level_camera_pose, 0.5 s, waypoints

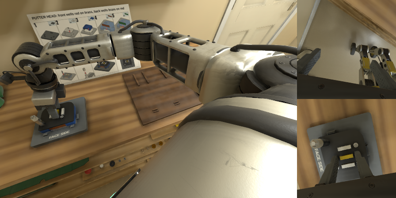R -339 370 246, -26 96 -10, -35 0 94, 37. L -434 205 -117, 0 100 0, 77 0 64, 110. Base. Head -44 51. Camera 429, 0 78 63, 100 0 0
R415592312474596490465500594037 L392551221500600500577500564110 B500500500 E500500

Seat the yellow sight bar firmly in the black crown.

R414591311499600500465500594037 E501500
